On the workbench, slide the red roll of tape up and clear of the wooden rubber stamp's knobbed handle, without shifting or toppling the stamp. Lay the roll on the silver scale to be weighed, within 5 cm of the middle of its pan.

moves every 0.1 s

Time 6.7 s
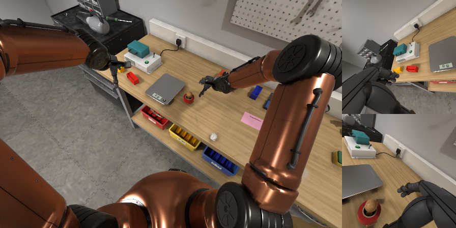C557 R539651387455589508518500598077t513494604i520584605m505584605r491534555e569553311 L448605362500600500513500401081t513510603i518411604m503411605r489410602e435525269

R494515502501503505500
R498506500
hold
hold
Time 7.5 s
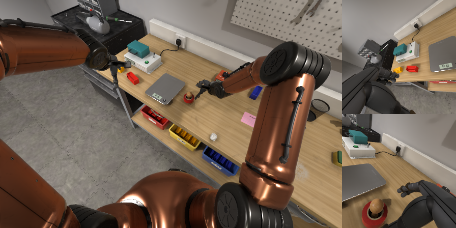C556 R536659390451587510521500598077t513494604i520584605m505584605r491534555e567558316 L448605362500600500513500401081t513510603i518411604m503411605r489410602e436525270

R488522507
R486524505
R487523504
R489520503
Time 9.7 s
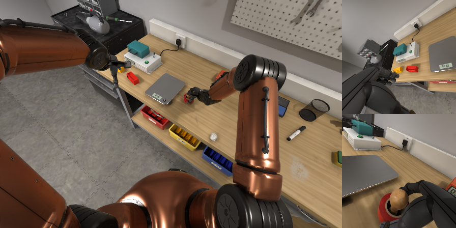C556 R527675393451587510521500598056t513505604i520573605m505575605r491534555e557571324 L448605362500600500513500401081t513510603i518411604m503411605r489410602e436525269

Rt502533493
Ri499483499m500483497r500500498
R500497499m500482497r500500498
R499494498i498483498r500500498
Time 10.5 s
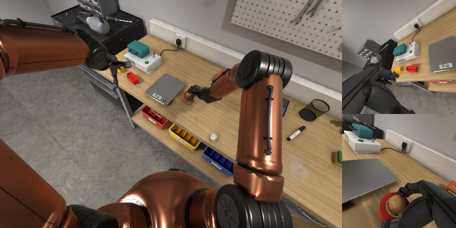C556 R526669392451587510521500598053t513507605i520573605m505574605r491534549e557566323 L448605362500600500513500401081t513510603i518411604m503411605r489410602e436525269

R500483500m500483497r500501498
R500483499
R500481499
R500477500
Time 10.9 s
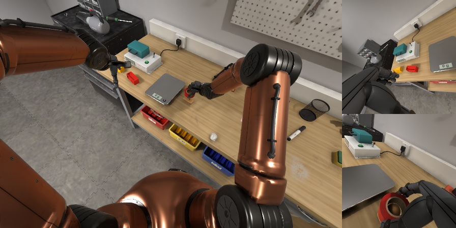C556 R527661392451587510521500598053t513507605i520573605m504574605r491535548e557560320 L448605362500600500513500401081t513510603i518411604m503411605r489410602e436525269

R497476501r500501499
R494477504
R490482508
R486489512
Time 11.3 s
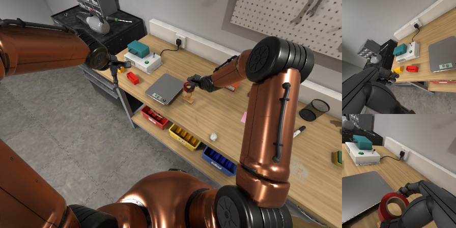C556 R524652394451587510521500598053t513507605i520573605m504574605r491536547e557555317 L448605362500600500513500401081t513510603i518411604m503411605r489410602e436525270

R486495510
hold
R499499501
hold
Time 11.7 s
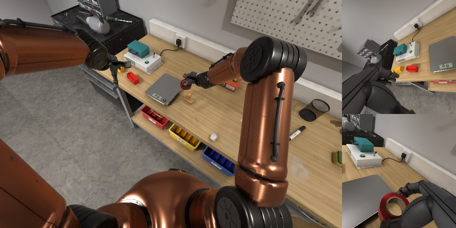C556 R521651396451587510521500598053t513507605i520573605m504574605r491536547e555555318 L448605362500600500513500401081t513510603i518411604m503411605r489410602e436525269

hold
R495500504
R488500509
R480500515
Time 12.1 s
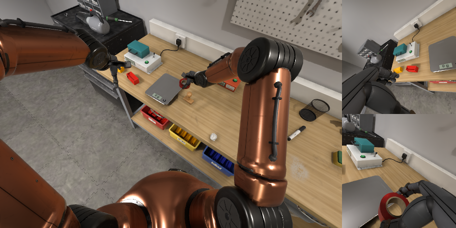C556 R518651398451587510521500598053t513507605i520573605m504574605r491536547e553557319 L448605362500600500513500401081t513510603i518411604m503411605r489410602e435525269

R474499520501500500500
R467501525
R465503528
R466508527t501532493m501483497r500501500
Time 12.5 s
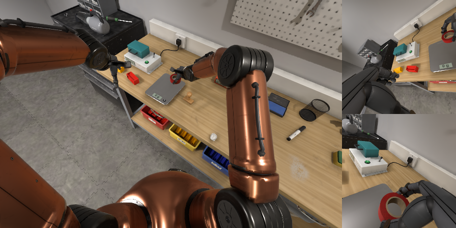C556 R505652409451587511521500598053t513507605i520573605m504574605r491536547e543564323 L448605362500600500513500401081t513510603i518411604m503411605r489410602e436525269

R470513523
R479522517
R487528510
R495532504
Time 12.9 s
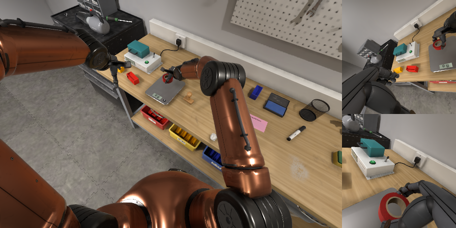C556 R495661417451587510521500598053t512507605i520572605m505574605r491536547e535578328 L448605362500600500513500401081t513510603i518411604m503411605r489410602e436525269

R499531501
R500524500
R500517500
R500512500
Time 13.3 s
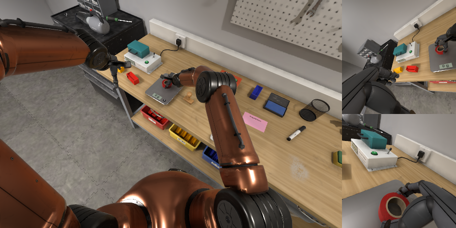C556 R495672417451586511521500598053t512507605i520572605m505574605r491537547e534587329 L448605362500600500513500401081t513510603i518411604m503411605r489410602e436525269

R500510499
hold
hold
Rt503532493
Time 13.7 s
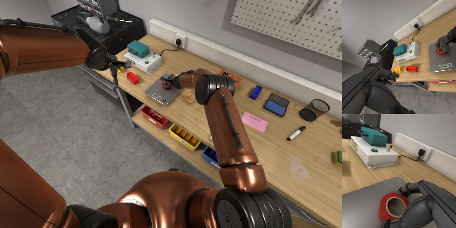C556 R495674417451586511521500598053t512507605i520572605m505574605r491537547e534590330 L448605362500600500513500401081t513510603i518411604m503411605r489410602e436525270

hold
R500501499500499500500t502525496i499488499m500487498
Rt500509500i500496500m500496500
Rt500499500i500501500m500501500
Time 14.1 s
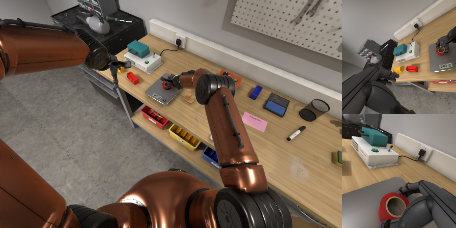C556 R495674417451586511520499598054t513507605i520573605m505574605r491537547e534590330 L448605362500600500513500401081t513510603i518411604m503411605r489410602e435525270

Rt500497500i500503500m500503500
Rt500496500i500505500m500505500
Rt500486499i499512500m500516500r500499504
Rt500486499m500518500r500497505
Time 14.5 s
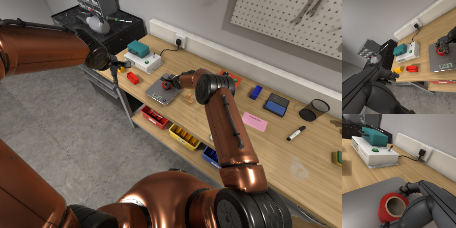C556 R495674417451586511520499598066t512501605i520579606m506579605r491536547e534590330 L448605362500600500513500401081t513510603i518411604m503411605r489410602e436525270

Rt500491500i500506500m499517499r500498506
R500499500t500495499i500504499m499510498r500499505
R502494500
R504487500i500503499m500498500r500500502
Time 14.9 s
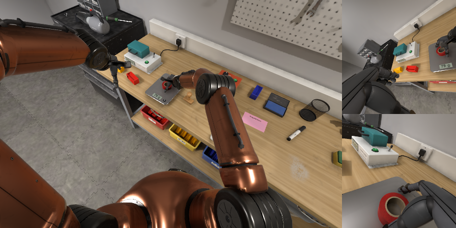C556 R495674417451587510520500598081t512490604i520587605m505596604r491534554e534589330 L448605362500600500513500401081t513510603i518411604m503411605r489410602e436525269

R506478499m500494501r500500501
R508470498m500493502
R510463498r500500501
R511460497
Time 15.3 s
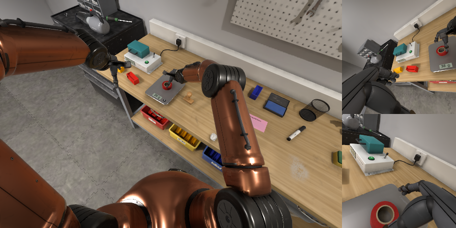C556 R499662417451586511521499598081t512489603i520589604m505590605r491534555e538578328 L448605362500600500513500401081t513510603i518411604m503411605r489410602e436525269

R511461497m500499500
R510465497
R508473498
R505482499
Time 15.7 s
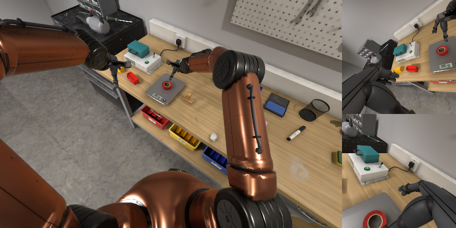C556 R503647416451586511520499598081t512489603i520589604m505589605r491534556e543567325 L448605362500600500513500401081t513510603i518411604m503411605r489410602e435525270

R502491500
R501497500
hold
hold
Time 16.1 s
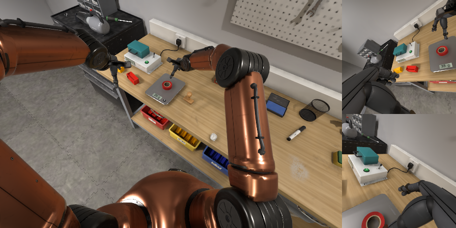C556 R503644415451586510520500598081t512489603i520589604m505589605r491534556e544566324 L448605362500600500513500401081t513510603i518411604m503411605r489410602e436525269

hold
hold
hold
hold
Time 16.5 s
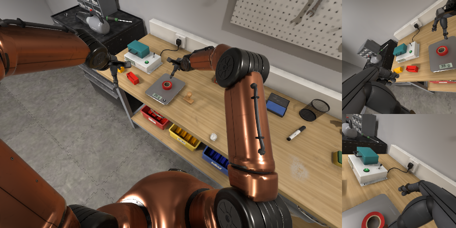C556 R503644415451586511520500598081t512489603i520589604m505589605r491534556e544566324 L448605362500600500513500401081t513510603i518411604m503411605r489410602e436525269

hold
hold
hold
hold
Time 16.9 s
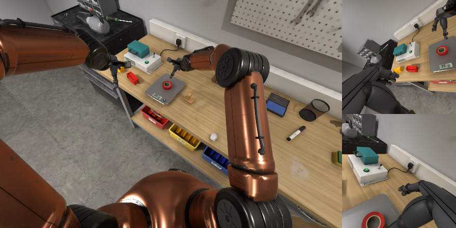C556 R503644415451586511520500598081t512489603i520589604m505589605r491534556e544566324 L448605362500600500513500401081t513510603i518411604m503411605r489410602e436525269

done
